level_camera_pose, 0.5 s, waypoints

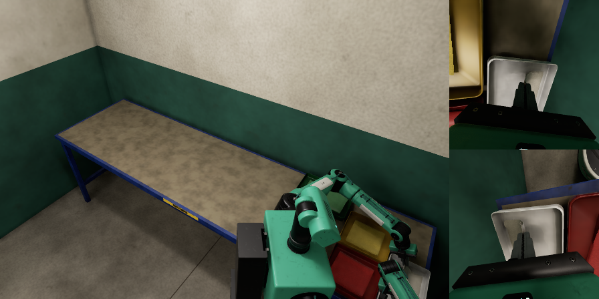R 769 1403 646, 36 90 -24, -75 43 50, 2. L 895 1402 839, 35 91 -24, 75 -42 -51, 3. Base. Camera 1470, 0 63 78, 100 0 0
R692851412536590476425543550002 L724850460535591476575458449003 B500500500

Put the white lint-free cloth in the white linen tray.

R687855415534591477424541551000 L719854463534591477575459448000
